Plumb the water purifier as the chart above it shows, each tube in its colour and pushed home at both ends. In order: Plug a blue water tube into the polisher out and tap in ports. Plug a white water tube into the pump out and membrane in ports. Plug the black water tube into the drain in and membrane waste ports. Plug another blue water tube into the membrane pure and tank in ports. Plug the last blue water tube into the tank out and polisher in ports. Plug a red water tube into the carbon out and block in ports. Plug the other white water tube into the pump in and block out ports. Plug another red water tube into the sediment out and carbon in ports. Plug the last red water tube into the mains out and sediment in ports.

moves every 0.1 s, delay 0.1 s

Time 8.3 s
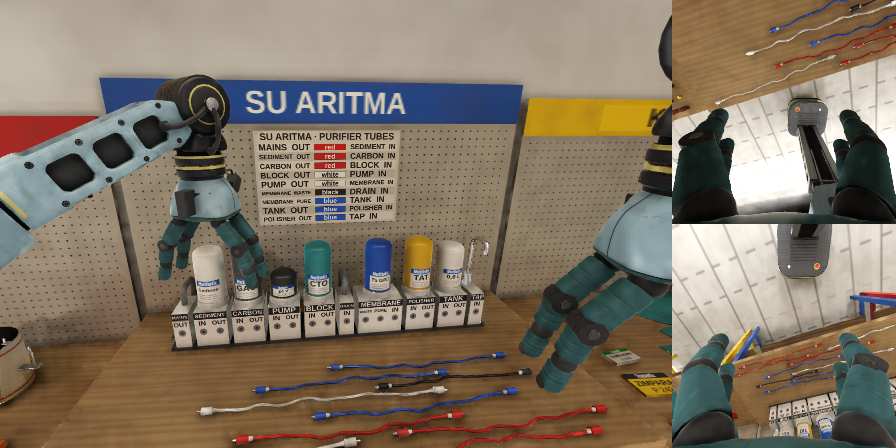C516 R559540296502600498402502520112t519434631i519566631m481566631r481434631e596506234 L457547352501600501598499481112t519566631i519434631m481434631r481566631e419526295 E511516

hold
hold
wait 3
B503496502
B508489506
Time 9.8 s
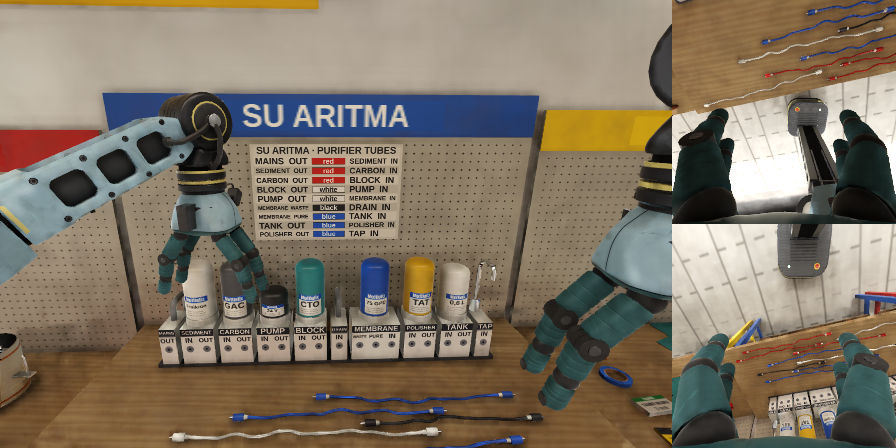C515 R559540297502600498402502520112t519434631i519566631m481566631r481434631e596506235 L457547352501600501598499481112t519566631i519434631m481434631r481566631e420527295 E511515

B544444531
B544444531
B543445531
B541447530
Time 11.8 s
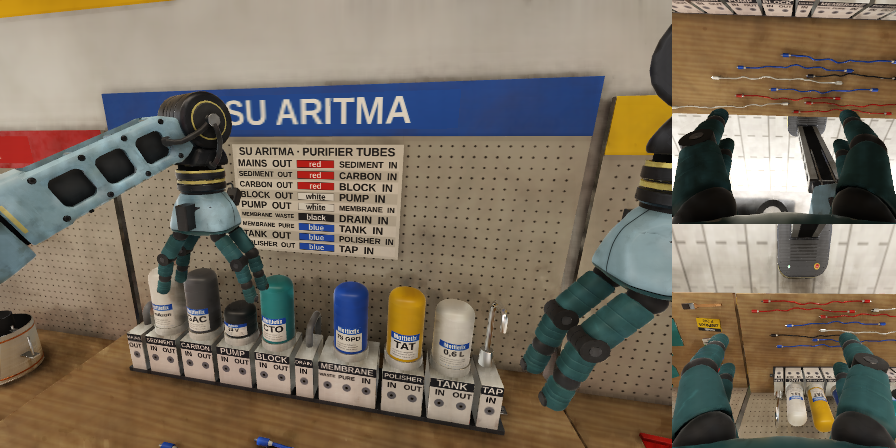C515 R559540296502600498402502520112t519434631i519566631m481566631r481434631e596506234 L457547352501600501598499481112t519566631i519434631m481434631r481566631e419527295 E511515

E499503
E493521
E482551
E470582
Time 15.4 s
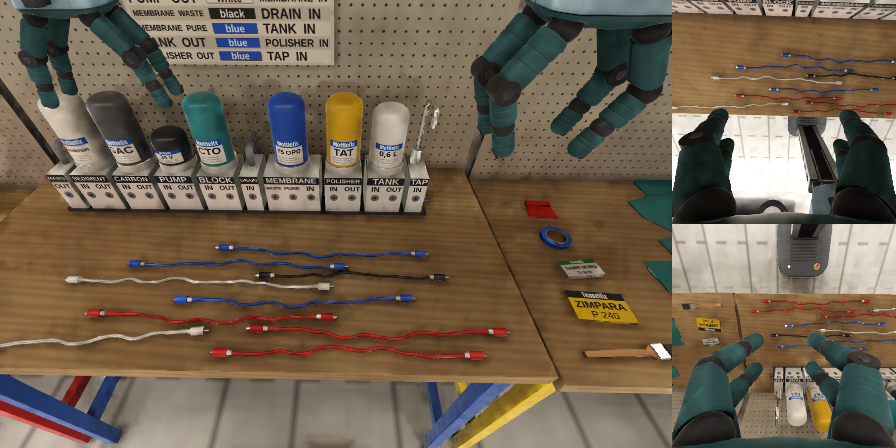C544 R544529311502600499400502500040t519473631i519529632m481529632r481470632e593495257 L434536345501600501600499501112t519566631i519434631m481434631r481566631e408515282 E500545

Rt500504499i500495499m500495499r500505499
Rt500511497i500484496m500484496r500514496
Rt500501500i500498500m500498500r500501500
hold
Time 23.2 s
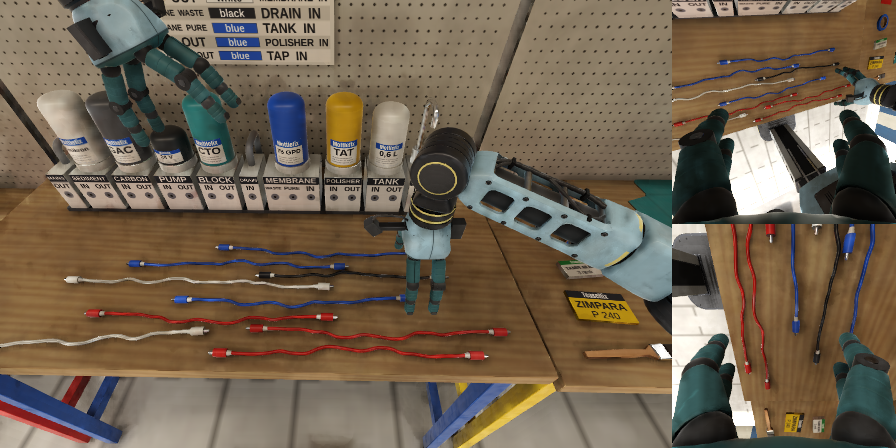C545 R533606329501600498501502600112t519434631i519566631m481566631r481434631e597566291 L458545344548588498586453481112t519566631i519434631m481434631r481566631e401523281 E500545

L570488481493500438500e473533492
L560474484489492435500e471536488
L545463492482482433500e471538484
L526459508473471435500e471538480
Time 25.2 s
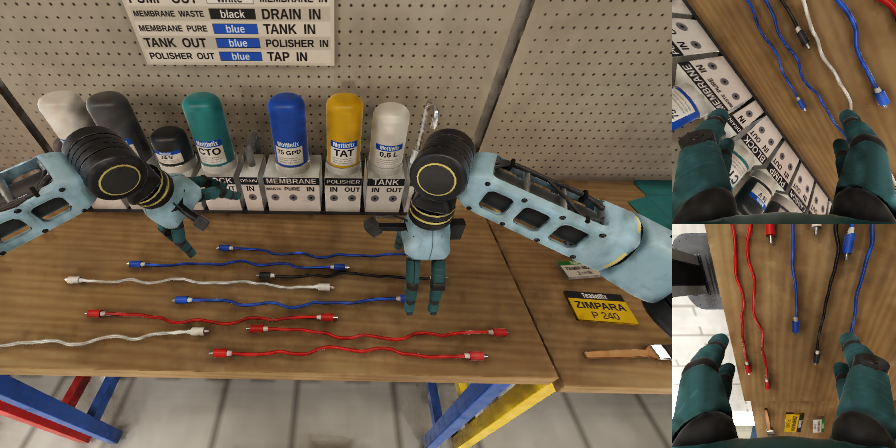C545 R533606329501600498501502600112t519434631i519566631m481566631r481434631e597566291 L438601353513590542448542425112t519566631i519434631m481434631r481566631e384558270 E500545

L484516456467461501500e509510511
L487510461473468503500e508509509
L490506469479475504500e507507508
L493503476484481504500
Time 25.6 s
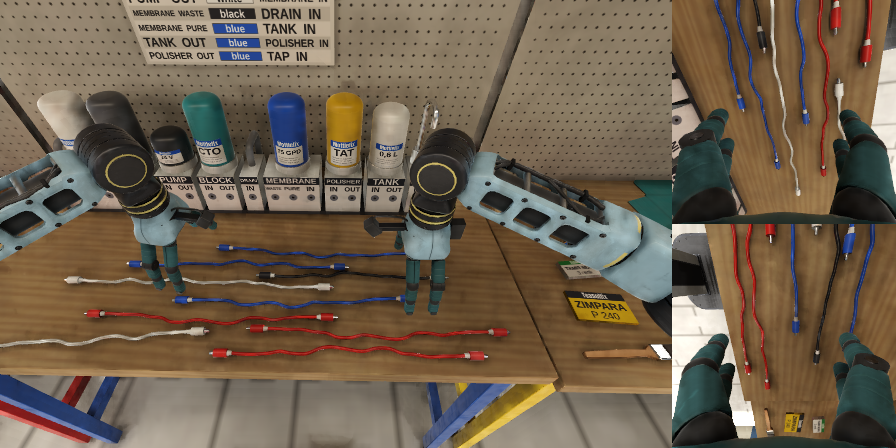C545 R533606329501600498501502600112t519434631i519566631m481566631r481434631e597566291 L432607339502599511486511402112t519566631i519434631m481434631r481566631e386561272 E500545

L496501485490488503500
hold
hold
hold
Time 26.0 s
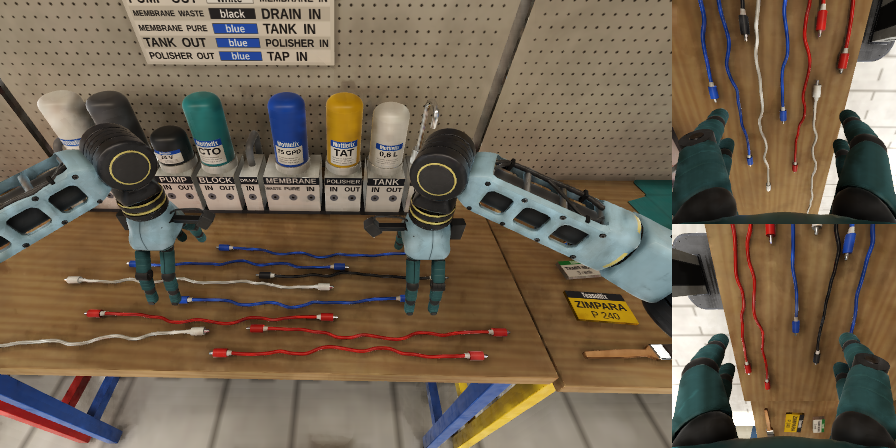C545 R533606329501600498501502600112t519434631i519566631m481566631r481434631e597566291 L431607334499600500499500400112t519566631i519434631m481434631r481566631e387562273 E500545

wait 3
L500499498
hold
hold
L501499498
hold
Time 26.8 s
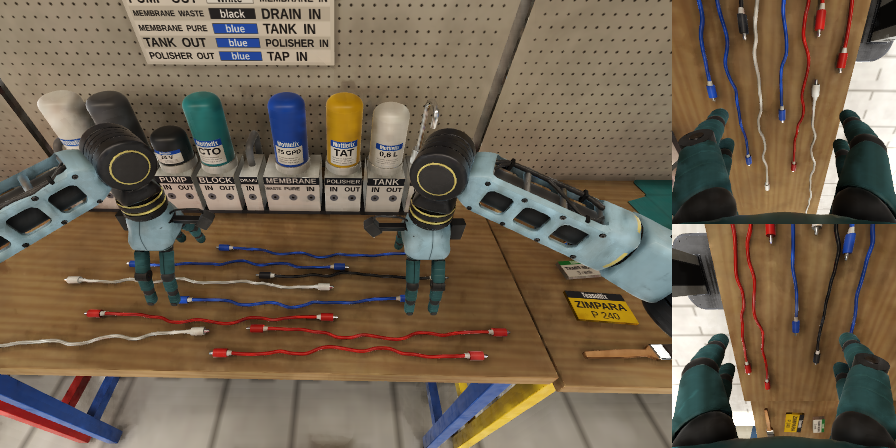C544 R533606329501600498501502600112t519434631i519566631m481566631r481434631e597566291 L431607334499600499500499400112t519566631i519434631m481434631r481566631e387562274 E500545

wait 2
B504499500
B514496499
B526493498
B536490498
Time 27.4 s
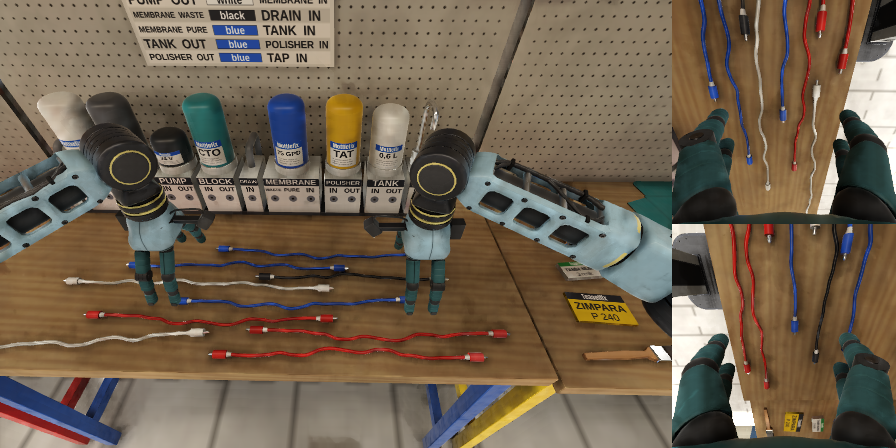C544 R533606330501600498501501600112t519434631i519566631m481566631r481434631e597566293 L431607334499600500500500400112t519566631i519434631m481434631r481566631e387562275 E500545

B544489498
B548488498
B547488497
B542488498
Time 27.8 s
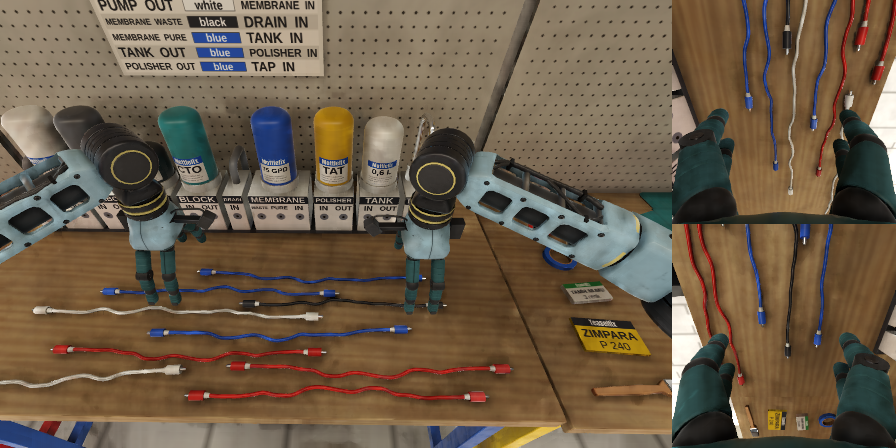C545 R533606330501600498501502600112t519434631i519566631m481566631r481434631e597566291 L431607334499600499500499400112t519566631i519434631m481434631r481566631e387562274 E500545

B534491498
B524494499
B512497499
hold
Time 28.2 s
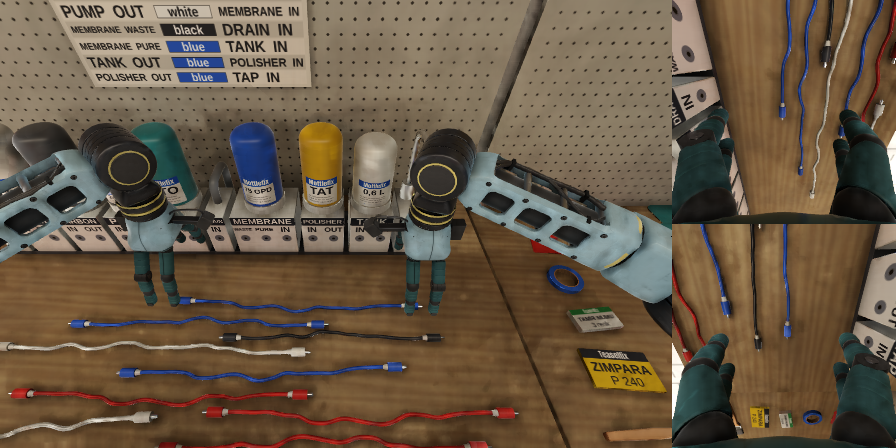C545 R533606329501600498501502600112t519434631i519566631m481566631r481434631e596566290 L431607333498600499500499400112t519566631i519434631m481434631r481566631e386562272 E500545

hold
hold
hold
hold
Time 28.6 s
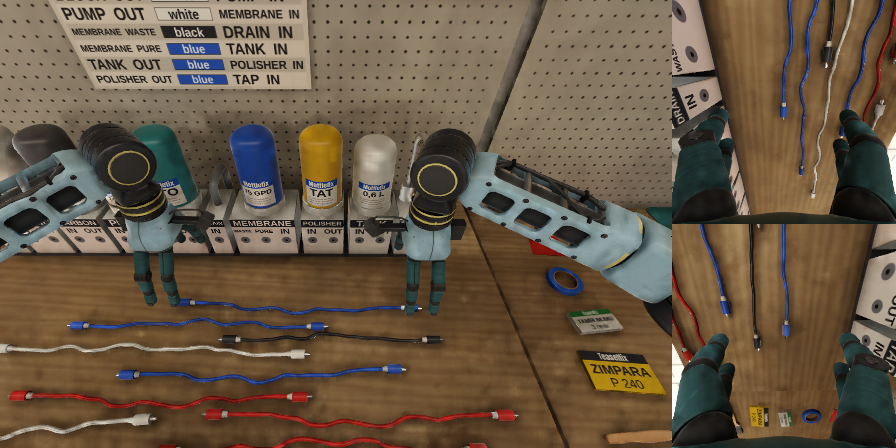C544 R533606329501600498501502600112t519434631i519566631m481566631r481434631e597566292 L431607334499600500500500400112t519566631i519434631m481434631r481566631e387562274 E500545

hold
hold
hold
R500504499t500502501i500498501m500498501r500502501 L500503498t500498501i500502501m500502501r500498501
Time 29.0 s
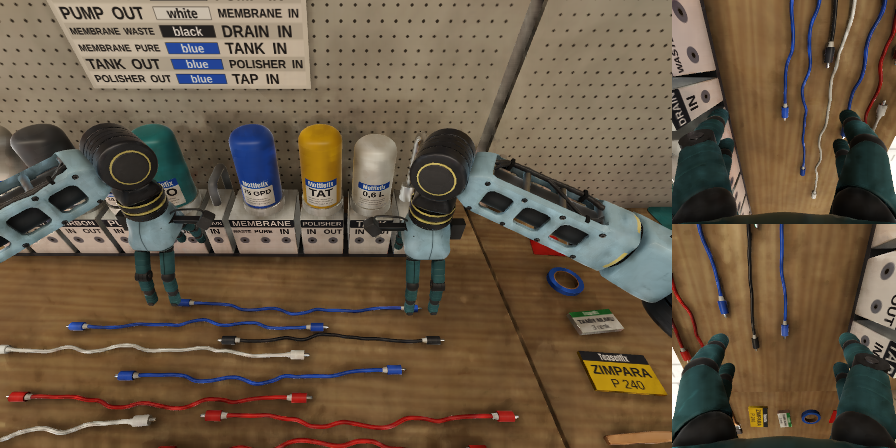C545 R533606329501600498501502600112t519434631i519566631m481566631r481434631e597566291 L431607334499600499500499400112t519566631i519434631m481434631r481566631e387562273 E500545

R499510500t500507502i500489503m500489503r500512503 L500509499t500493502i500511503m500511503r500489503
R498517500t500504500i500495500m500495500r500505500 L499516499t500496500i500505500m500505500r500495500
R497522499t500510499i500490499m500490499r500511499 L498521500t500490499i500510499m500510499r500490499
R497525499t500508498i500493498m500493498r500508498 L497525499t500492498i500507498m500507498r500493498
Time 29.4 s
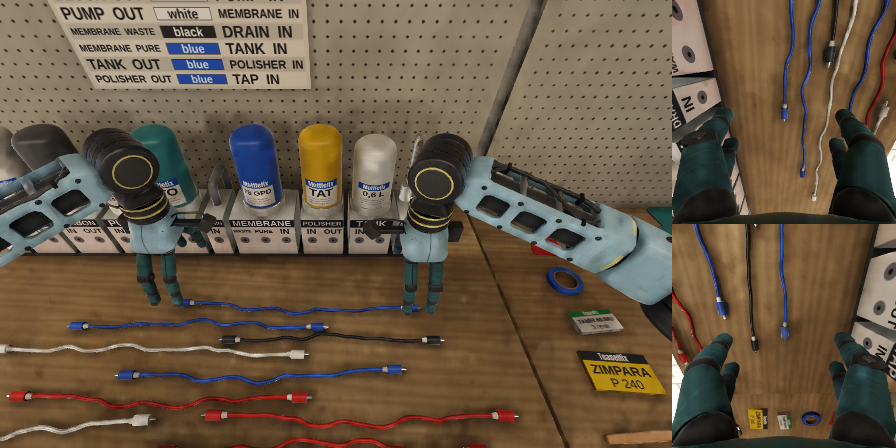C545 R532608330501600498501502600104t519439633i519560633m481560633r481441633e597567291 L431609334499600499500499400105t519561632i519440633m481440633r481560633e387563273 E500545

R498526499t500509499i500491499m500491499r500509499 L497527498t500490499i500509499m500509499r500491499
R499527499500499500500t500511500i500490500m500490500r500511500 L498527497500499501500t500489500i500510500m500510500r500490500
R500527499t500512500i500489500m500489500r500512500 L499527498t500487500i500511500m500511500r500489500
R499527499500499499500t500512500i500489500m500489500r500512500 L499526498t500488500i500511500m500511500r500489500
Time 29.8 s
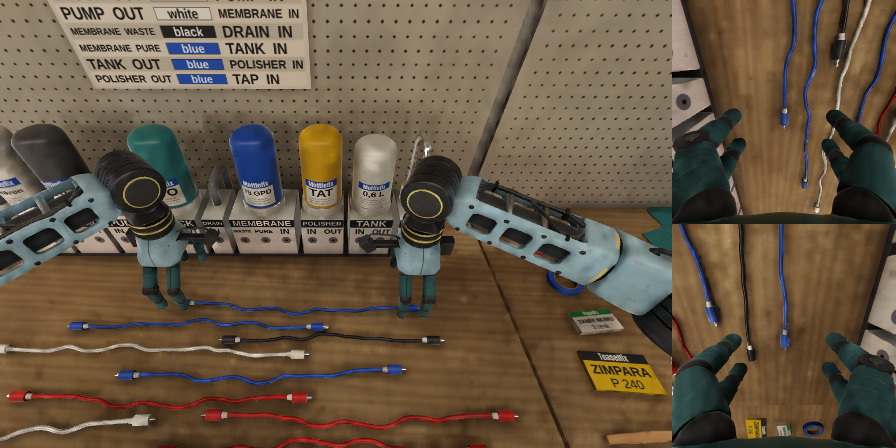C544 R532617330501600498501502600085t519449631i519551631m481551631r481450631e596571291 L430618334498600499500499400085t519550631i519449631m481449631r481551631e387565272 E500545

R498526500t500511500i500489500m500489500r500511500 L498526499t500488500i500511500m500511500r500489500
R498522500t500512500i500489500m500489500r500512500 L498523498t500488500i500511500m500511500r500489500
R499517500t500512500i500488500m500488500r500512500 L498519498t500488500i500511500m500511500r500489500
Rt500512500i500488500m500488500r500512500 L499512498t500488500i500512500m500512500r500488500
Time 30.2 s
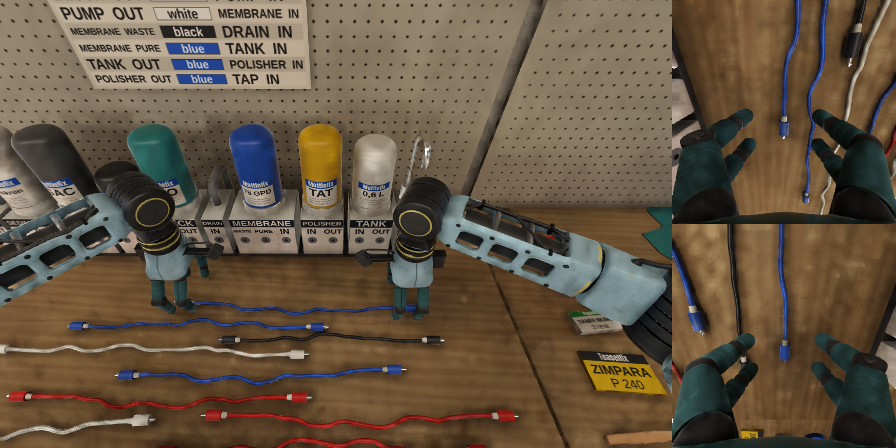C545 R531626330502600497500503600055t519466631i519537631m481537631r481465631e595574290 L429627333498600499500499400054t519533631i519463631m481463631r481537631e387568271 E500545

R500505499t500505500i500488500m500488500r500507500 Lt500495500i500512500m500512500r500488500
Rt500505500i500494500m500494500r500505500 Lt500495500i500506500m500506500r500494500
Rt500503500i500495500m500495500r500504500 Li500506500m500506500r500494500
Rt500508498i500491497m500491497r500510497 Lt500493499i500508498m500508498r500492498
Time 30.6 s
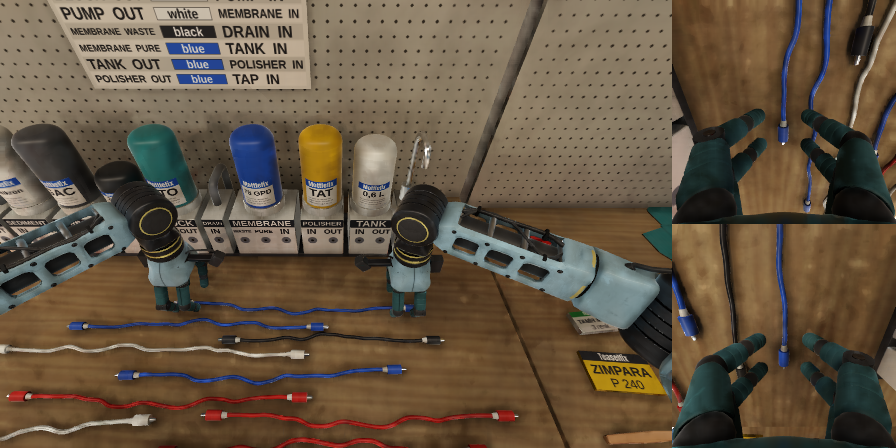C544 R531628330502600498500502600036t519474631i519526632m481526632r481474631e594575290 L429629333498600499500499400035t519525631i519473632m481473632r481526632e387569271 E500545

Rt500501499i500498499m500498499r500502499 Lt500499500i500502499m500502499r500498499
R501502499t500505499i500491498m500491498r500508498 L501501499t500494499i500509498m500509498r500491498
R501507498t500501500i500497500m500497500r500502500 L500505499t500501500i500500501m500500501r500500501
R501511498t500507499i500490498m500490498r500510498 L500510499i500500501m500500501r500500501
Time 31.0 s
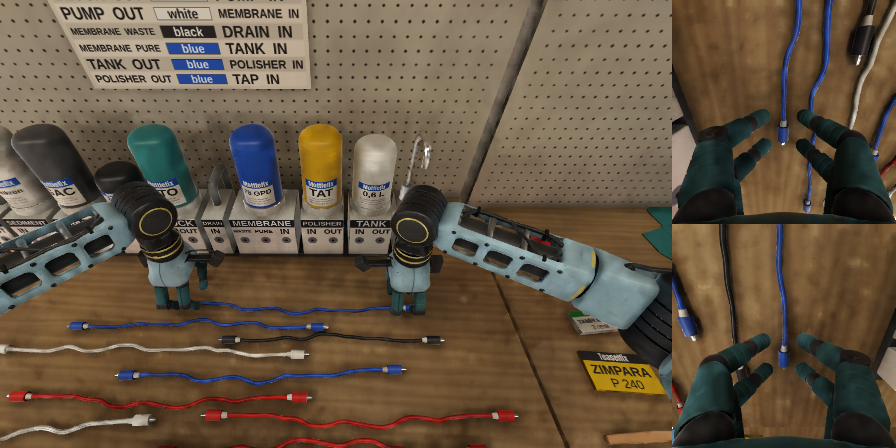C544 R531628330502600498500502600026t519479630i519521630m481521630r481479630e594575290 L429629333498600499500499400026t519521631i519478630m481478630r481522630e387569271 E500545

R501514498t500498501i500503501m500503501r500497501 L500512499
R500514499 L500513499
R501514499r500494502 L500513499r500501500
R501512499 L501511499
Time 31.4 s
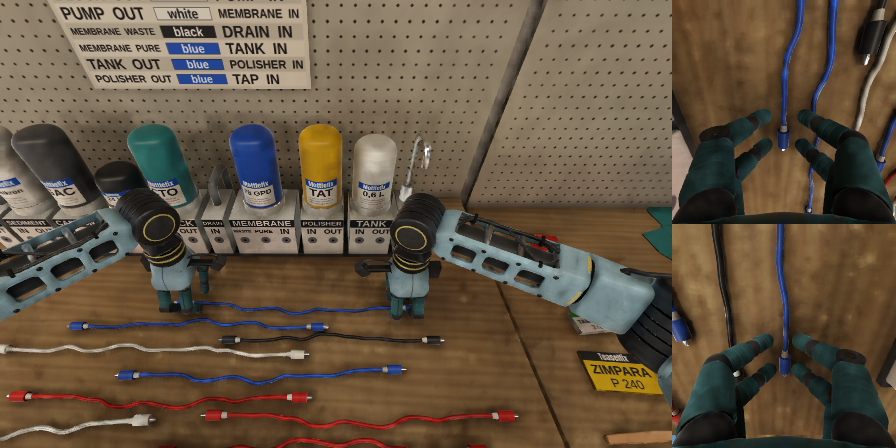C544 R531632330502600498500502600021t519480631i519518630m481518630r481482630e594576289 L428633333498600499501499400026t519522631i519479631m481479631r481521631e387570271 E500545

hold
hold
hold
hold
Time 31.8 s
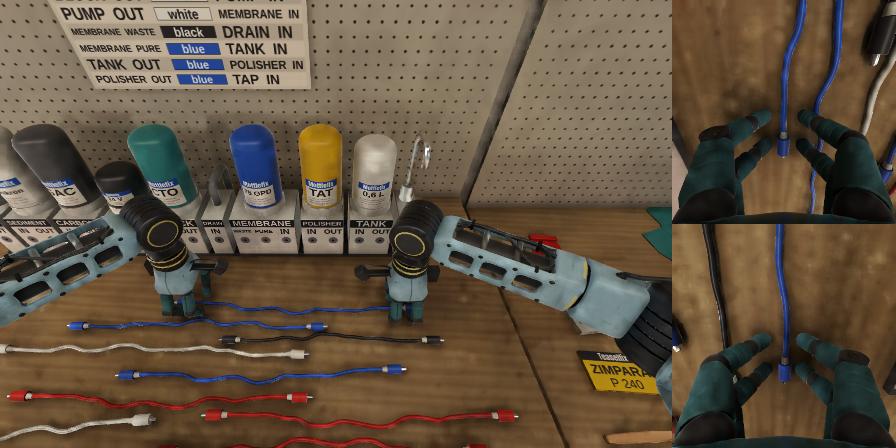C544 R531635330502600498500502600026t519479631i519521631m481521631r481479631e594578289 L429636334498600499501499400027t519522631i519479631m481479631r481522631e388571272 E500545

R499502499r500501500 L502501499i500501499m500502499r500498499
Rt500505499i500492498m500492498r500509498 L503501499t500497499i500507498m500507498r500493498
R498502499t500510497i500485495m500484495r500517494 Lt500492498i500514496m500514496r500486496
Rt500514495i500480492m500480492r500521491 Lt500487496i500520493m500520493r500480493
Rt500498501i500504501m500505501r500495501 L501500499
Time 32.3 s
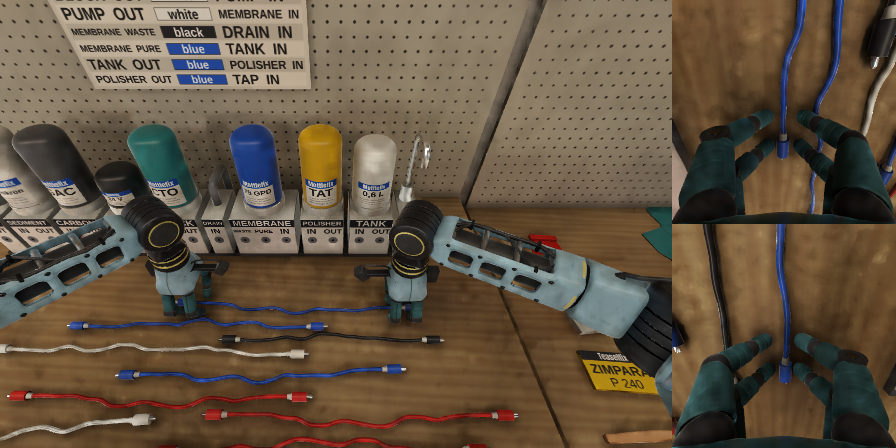C544 R531635330502600498500502600012t518484629i519513628m481513629r481487629e594578289 L429636333498600499500499400014t519517629i519486629m481486629r481514629e388571272 E500545

Ri500511504m500509503r500491503 Lt500505502i500490503m500491502r500508502
Rt500490503i500515505m500510503r500489503 Lt500510504i500484505m500489503r500510503
R501501499t500492503i500508503m500506502r500493502 Lt500510504i500482505m500488503r500511503
Rt500494502i500506502m500501500r500498500 Li500492502m500494502r500506502
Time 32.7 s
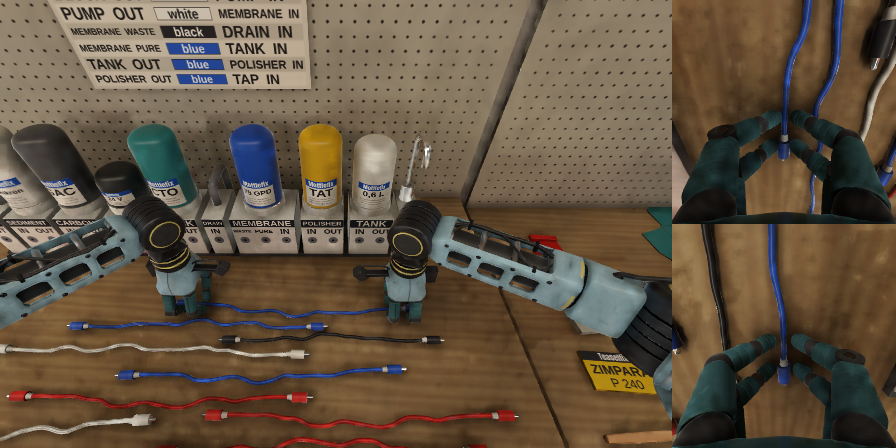C544 R530635330502600498500502600017t518483630i519516630m481519631r481481631e594578289 L429636333498600499500499400013t519516630i519486629m481484630r481516630e388571272 E500545

Rt500495502i500505502m500499500r500501500 Lt500504501m500499500r500501500
Rt500503501i500498501m500495500r500505500 Lt500496500i500504500m500506499r500494499
Ri500497501 Lt500495500i500505500m500507499
Rt500504500i500496500m500495500r500505500 Lr500494500
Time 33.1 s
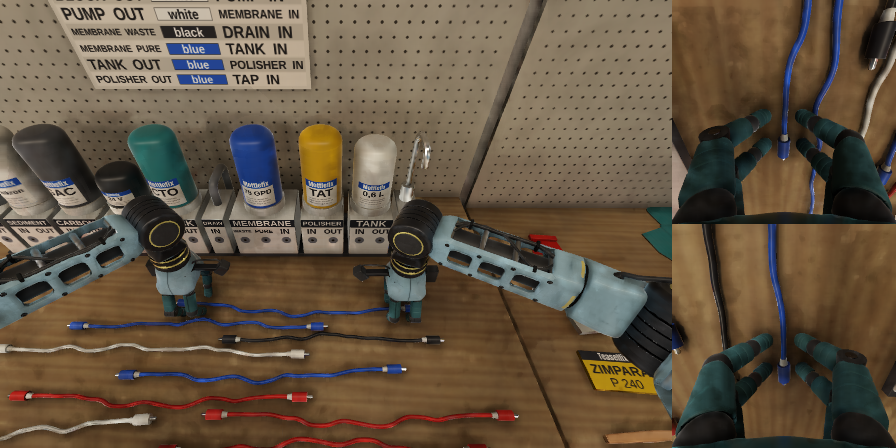C544 R530635330502600498500502600021t519481631i519518631m481520631r481479631e594578290 L429636333498600499501499400024t519519631i519479631m481479631r481521631e388571272 E500545

Rt500506500i500495500m500495500r500505500 Lt500495500i500505500m500505500r500495500
Ri500494500m500495500r500505500 Lt500495500i500505500m500505500r500495500
Rt500505500m500495500r500505500 Lt500495500i500505500r500495500
Rt500506500i500494500m500495500r500505500 Lt500495500i500505500m500505500r500495500
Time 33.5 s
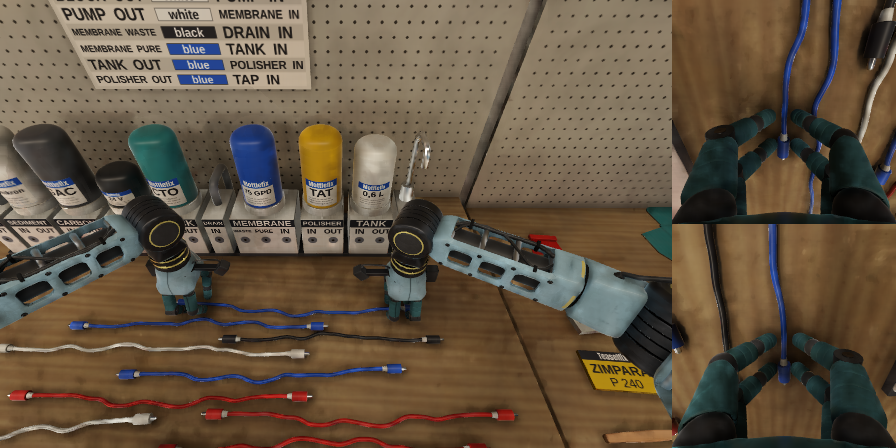C544 R530635331501600498500502600013t519486631i519515631m481514631r481486631e594578290 L429636333498600499500499400011t519513631i519485631m481486631r481514631e388571272 E500545

Rt500506500i500494500m500499500r500501500 Lt500495500i500505500m500499500r500500499
R501502498t500505500 L500500500t500495500i500505500
R500498498t500506499i500494499m500500499r500500499 L501497500t500494500i500505500m500500499r500500499
R499492498t500506499i500494499 L502491501t500494500i500506500
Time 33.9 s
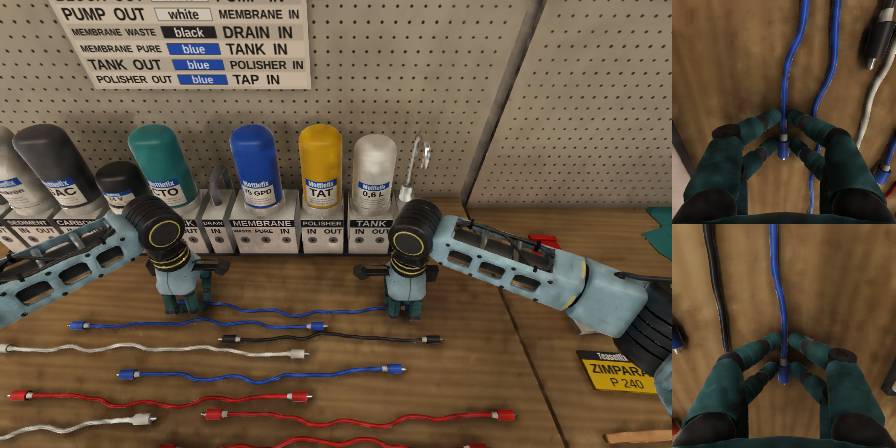C544 R530635331501600498500502600004t519491631i519511632m481514632r481486632e594578290 L429636333498600499500499400003t519509632i519489631m481485632r481514631e388571272 E500545

R499483498t500506499i500493499 L503483500501500501500t500493499r500501500
R499475498t500502499i500497499m500498499r500501499e500488505 L503476498t500496499i500504499
R500472498500499499500t500508496i500488495m500489496r500511496 L505472497t500487493i500518491m500515494r500486494
R500473499500498499500t500509496i500486494m500488496r500513496 L506472498500501500500t500478487i500531481m500528486r500472486
